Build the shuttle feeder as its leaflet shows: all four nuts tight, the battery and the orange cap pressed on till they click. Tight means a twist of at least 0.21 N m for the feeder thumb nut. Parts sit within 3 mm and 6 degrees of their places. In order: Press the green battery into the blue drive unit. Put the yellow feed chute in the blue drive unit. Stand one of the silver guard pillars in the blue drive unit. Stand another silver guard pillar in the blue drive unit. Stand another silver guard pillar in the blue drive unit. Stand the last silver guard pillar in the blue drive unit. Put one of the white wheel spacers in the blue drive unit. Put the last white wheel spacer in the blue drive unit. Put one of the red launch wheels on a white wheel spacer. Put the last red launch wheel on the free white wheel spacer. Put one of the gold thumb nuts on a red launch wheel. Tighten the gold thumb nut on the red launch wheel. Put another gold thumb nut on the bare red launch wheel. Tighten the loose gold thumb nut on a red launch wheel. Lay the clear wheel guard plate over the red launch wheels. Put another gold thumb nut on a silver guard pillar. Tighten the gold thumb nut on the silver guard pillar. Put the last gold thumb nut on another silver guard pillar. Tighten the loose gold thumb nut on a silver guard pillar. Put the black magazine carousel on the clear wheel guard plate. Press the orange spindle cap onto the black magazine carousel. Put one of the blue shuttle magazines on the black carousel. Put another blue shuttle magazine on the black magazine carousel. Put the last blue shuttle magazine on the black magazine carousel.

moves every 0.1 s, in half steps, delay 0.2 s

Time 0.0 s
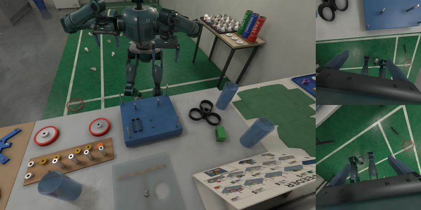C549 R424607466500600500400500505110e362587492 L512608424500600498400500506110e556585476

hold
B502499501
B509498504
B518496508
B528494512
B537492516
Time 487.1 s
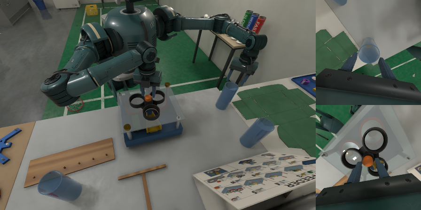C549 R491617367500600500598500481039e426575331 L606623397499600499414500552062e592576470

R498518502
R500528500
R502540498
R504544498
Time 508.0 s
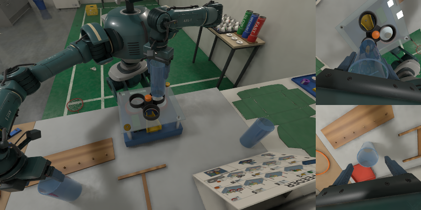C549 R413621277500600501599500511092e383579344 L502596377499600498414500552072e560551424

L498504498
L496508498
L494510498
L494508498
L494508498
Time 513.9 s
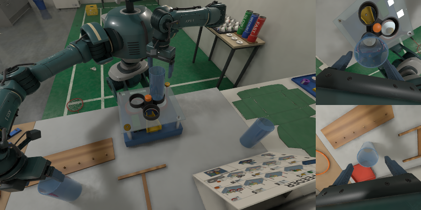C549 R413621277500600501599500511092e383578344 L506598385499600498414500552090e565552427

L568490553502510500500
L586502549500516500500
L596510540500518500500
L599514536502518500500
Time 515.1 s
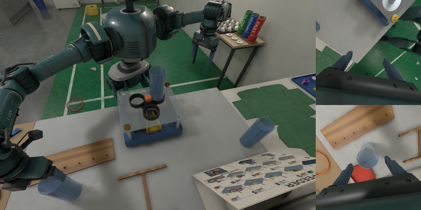C549 R413622277500600501599500512092e382578345 L556598410498600499434500575090e591562474

R498534502 L593510536500518498500
R498540500 L595510536500518498500
R498546500 L596510538500518500500
R500550500 L593510536500518500500
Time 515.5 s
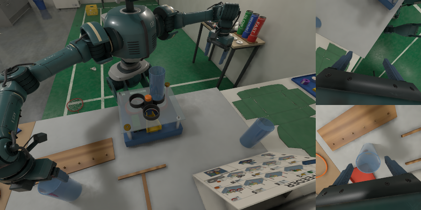C549 R413629278500600501599500511092e381579346 L578601419498600499446500584090e592567488

R502552500 L593510534500520498500
R502548500 L589512533500518498500
R500536500 L569510525500514498500
R500524498 L545506518500508498500
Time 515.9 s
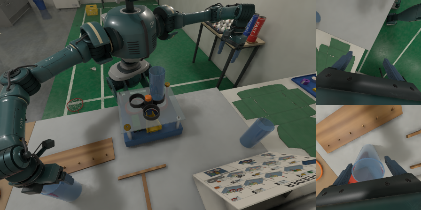C549 R413639278500600501599500511092e381581346 L598603427498600499458500591090e591571498

R500512498 L522500507500504498500
L508500502
hold
hold
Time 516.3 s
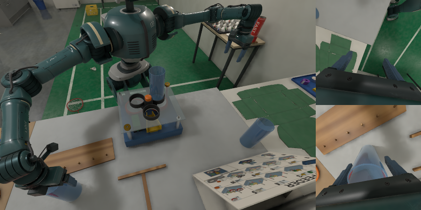C549 R413644278500600501599500511092e382582345 L607605430498600499463500593090e590572500

R498498500500500500493
R498498502
R498500502
R500500502500500500493
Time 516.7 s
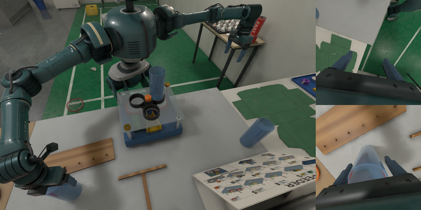C549 R413644278500600501599500511092e382582346 L606605430499600499463500593090e590572500

R500500500
R500500500500500500493
hold
R500500500500500500493
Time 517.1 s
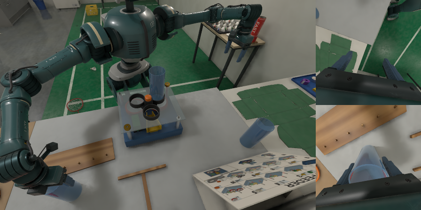C549 R412644278500600501599500511074e381582346 L606605430499600499463500593090e590572500

hold
hold
R500500500500500500504
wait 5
R502488500
R502476500
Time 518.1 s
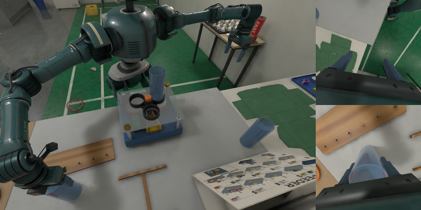C549 R413644278500600501599500511071e381582346 L606605430499600499463500593090e590572500

R502460500
R500450504
R502438510500502500500
R507428518500504500500
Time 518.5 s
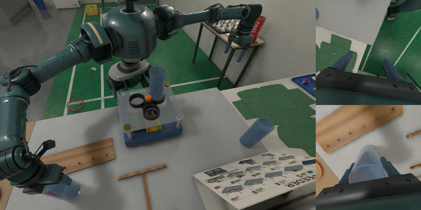C549 R413639278500600501599500511071e381581346 L606605430499600499463500593090e590572500

R513416526500504500500
R519408531500506500500
R523406535500508500500
R524408539502508500500
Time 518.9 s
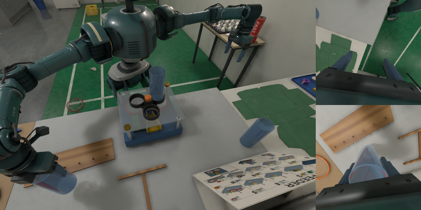C549 R414624282500600500600500509071e379579347 L606605430499600499463500593090e590572500

R526418543502508500500
R532428547502508500500
R540444554500510500500
R546458562500512500500
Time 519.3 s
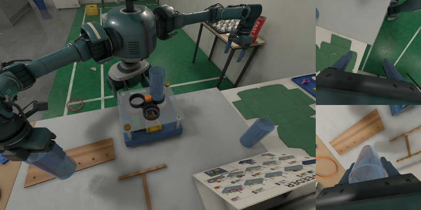C549 R420604291500600500600500503071e379576348 L606605430499600499463500593090e590572500

R551472572500514498500e492486506 Le498500500
R553480580502516498500e492482510
R555488588502516498500e494488506 Le498492500
R558494592502514500500e502494500
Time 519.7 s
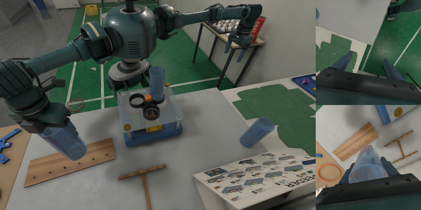C549 R430595305500600500600500493071e378575348 L606605430499600499463500593090e590572500

R560494594502514500500
R562490592502516500500
R562490590502516500500
R561490588502514500500 L500500500
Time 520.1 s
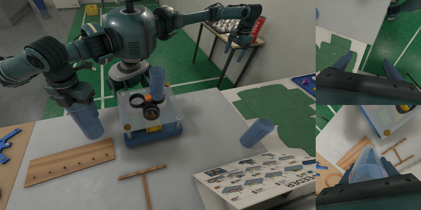C549 R440594321500600500599500484071e378573348 L606605430499600499463500593090e590571500

R557488584502514498500
R557486578502516498500
R557488578502516498500e547468476
R557492580502514500500e553464476
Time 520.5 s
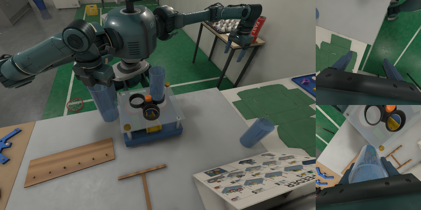C549 R452591340500600500596500473071e384569344 L606605430499600499463500593090e590571501

R555496576502510500500e559466478
R555498568502506500500e563470480
R552498562
R548498558
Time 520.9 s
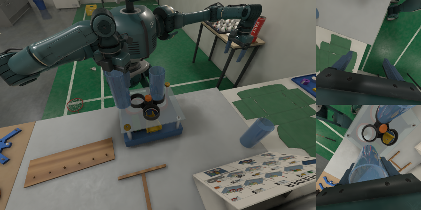C549 R463590356500600500593500464071e395563339 L606605430499600499463500593090e590571501

R540502548
R529512537
R517522523
R508526510
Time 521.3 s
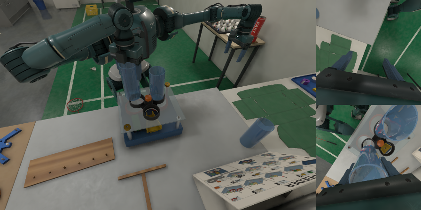C549 R474590369500600500593500463071e408557336 L606605430499600499463500593090e590571500

R502522502
R500516500
hold
hold
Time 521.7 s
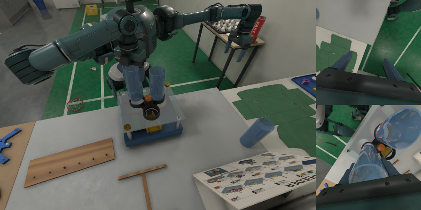C549 R475594371500600501593500463071e411558335 L606605430499600499463500593090e590571500

hold
R502500500
R502502500
R504504500
R504506500
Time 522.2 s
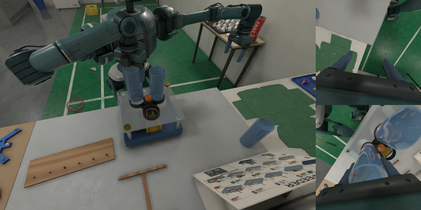C549 R476595371500600501593500463071e411558335 L606605430499600499463500593090e590571500

R504506502
R502506502
R500506502
R500506502
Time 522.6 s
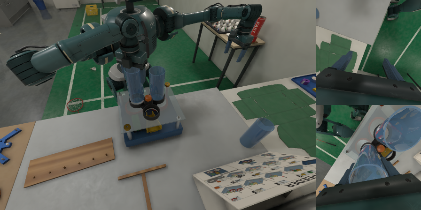C549 R476597371500600501593500463071e412558335 L606605430499600499463500593090e590571500

R500506500500502500500
R502506500
hold
R500502502
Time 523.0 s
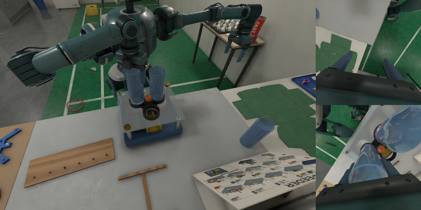C549 R476598371500600501593500462071e412559335 L606605430499600499463500593090e590571500

hold
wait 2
R500500500
R500502500
R498504498
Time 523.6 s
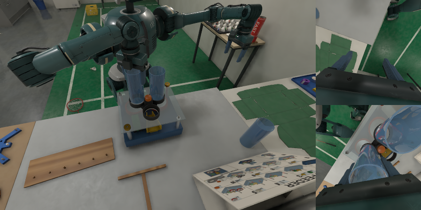C549 R476599371500600501592500462071e412559335 L606605430499600499463500593090e590571500

R498504498
R498504500
hold
R498502500
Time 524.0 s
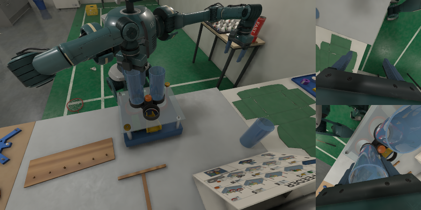C549 R476599371500600501592500462071e412560335 L606605430499600499463500593090e590571500

R500502500
R500502500
hold
hold
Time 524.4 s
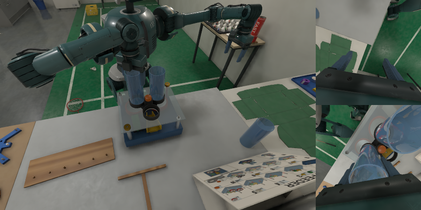C549 R476600371500600501592500462071e412560335 L606605430499600499463500593090e590571500

hold
R500502500
hold
R498504502
hold
R498508502
R498510502
R500512502
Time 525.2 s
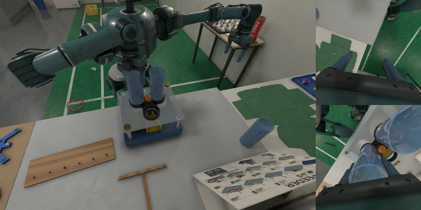C549 R476600371501600500592499462071e412560335 L606605430499600499463500593090e590571500

hold
hold
hold
hold
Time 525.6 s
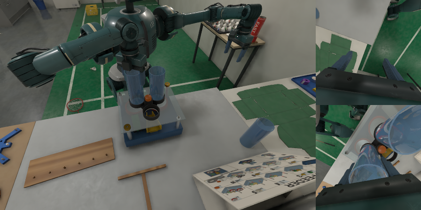C549 R476600372501600499592499462071e412560335 L606605430499600499463501593090e590571500

R500510500
R500506500
R500502500
hold
R498500502
hold
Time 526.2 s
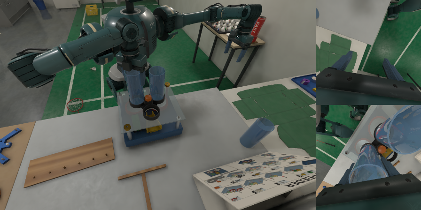C549 R476600371501600500592499462071e412560335 L606605430499600499463500593090e590572501

hold
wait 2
R500500498
R500502498
R498504500
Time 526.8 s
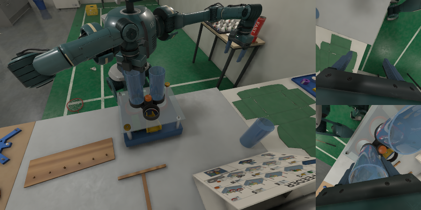C549 R476600372500600501592500462071e412560335 L606605430499600499463500593090e590571500

R498504500
R500504500
hold
hold
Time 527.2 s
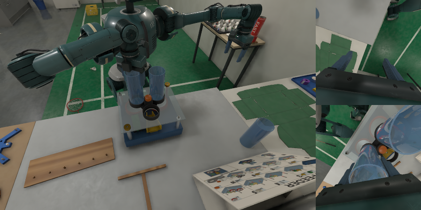C549 R475601371500600501592500462071e411561335 L606605430499600499463500593090e590571500

hold
R502502500
R502504500
R502508500
R500512500
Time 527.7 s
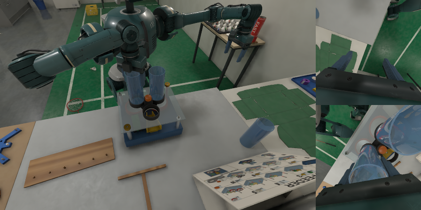C549 R476602371500600501592500462071e412561334 L606605430499600499463500593090e590571500

R500512500
R500508500
R500508500
R500508500
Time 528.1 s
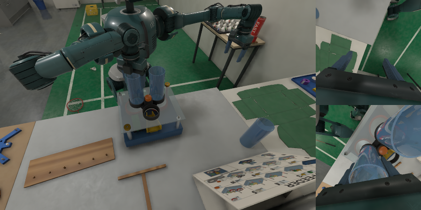C549 R476604371500600501592500462071e412562334 L606605430499600499463500593090e590571500

R500506498
R500506498
hold
hold
R500504500500500500515
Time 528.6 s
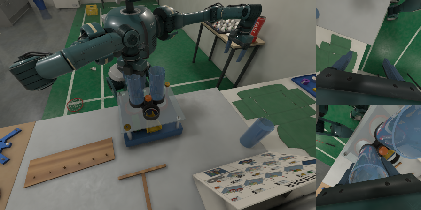C549 R476605371500600501592500462071e412562334 L606605430499600499463501593090e590571500

R500500500
hold
hold
hold
R500492496
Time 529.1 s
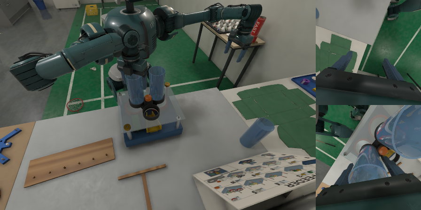C549 R476605371500600501592500462086e412562334 L606605430499600499463500593090e590572500

R496482490
R493470478
R489462468
R482460455
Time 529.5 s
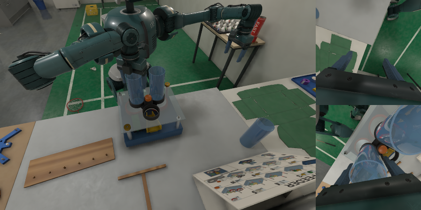C549 R475602370500600501592500462086e411562334 L606605430499600499463500593090e590571500

R474460445e456498514
R464464443500498500500e451500516
R454468448
R436480454498496500500
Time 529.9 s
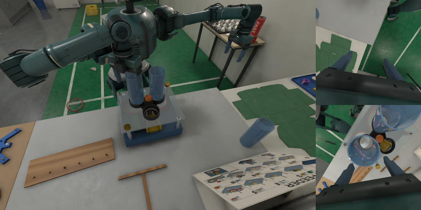C549 R471594360500600501593500462086e404561336 L606605430499600499463500593090e590572500

R418490461498492500500
R409494468500490500500
R411494473500490500500
R433496481
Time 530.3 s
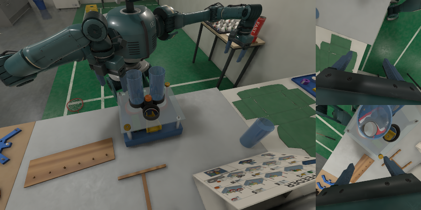C549 R457590351501600501594500466086e390565341 L606605430499600499463500593090e590571501

R459498488498496502500e467506525
R476498493e479494519
R478498495500498502500e479496519
R476500493e479500519
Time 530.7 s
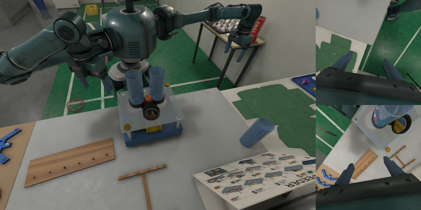C549 R444589347500600500596500471086e378570349 L606605430499600499463500593090e590571501

R476500493500498500500e479500521
R480500495e481498521
R482500497500498500500e485498517
R486498495e488500512
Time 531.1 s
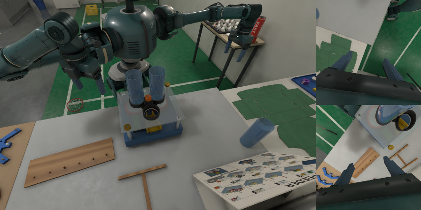C549 R439589346500600501596500472086e373569353 L606604430499600499463500593090e590571501

R492498496e494498506
Re498500502
hold
hold
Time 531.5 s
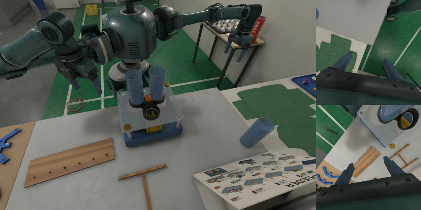C549 R437589345500600501596500472086e371570355 L606604430499600499463500593090e590572500

R500500500 B500500498
B501500490
B504501476
B507501459
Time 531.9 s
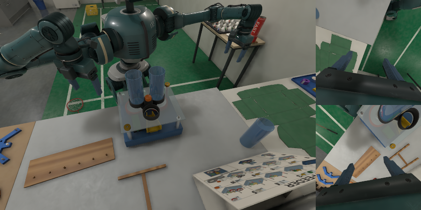C549 R436589345500600501596500472086e371569356 L606605429499600499463500593090e590571500

B509502445
B511502435
B512502429
B512502428
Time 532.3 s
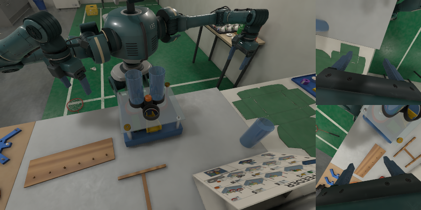C549 R425589347500600501592500460086e363569364 L604605409499600499475500597090e596571485

B511502432
B510501439
B508501451
B505501466
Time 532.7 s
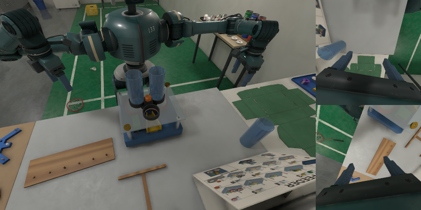C549 R408589354500600501581500442086e350569383 L596605378498600500496500600090e603571453

B502501483
hold
hold
hold
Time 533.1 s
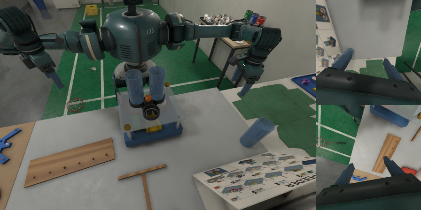C549 R401589358500600501576500435086e345569395 L590605366498600500504500600090e604571437

hold
L513506485500502500505
L529512467500504500500
L544520446500506500500
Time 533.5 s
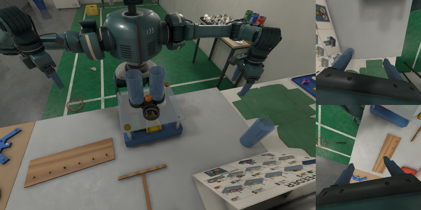C549 R401589358500600501576500435086e345569394 L590605366498600500504500600090e604571437

L551522432500508500497
L557524428500510500500
L559524428500510498500
L559524432498510498500
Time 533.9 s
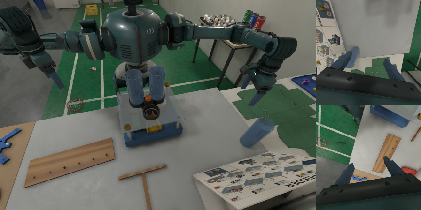C549 R401589358500600501576500435086e345569394 L600609354498600500509500600092e603572429

L556526438498510498500
L548530446498508498500
L538532454
L531534465
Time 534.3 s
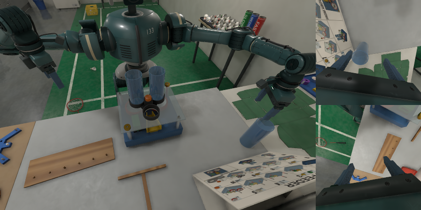C549 R401589358500600501576500435086e345569394 L610613342498600500516500599092e597572415

L525534473
L517528481
L510518488500500500500
L506508494
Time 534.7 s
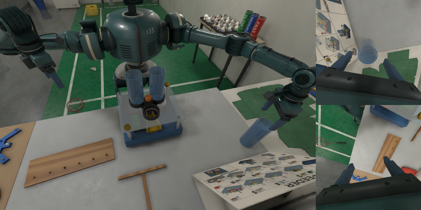C549 R401589358500600501576500435086e345569394 L618621334498600500517500598092e591574405

L502502498
hold
hold
L502504502
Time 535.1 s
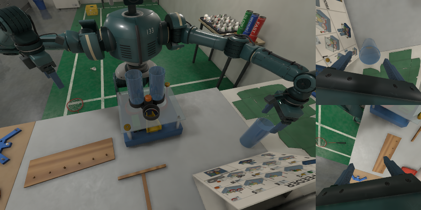C549 R401589358500600501576500435086e345569394 L619623333498600500518500598092e589575402

L504510502
L504516504
L504518506
L504522506e506502510
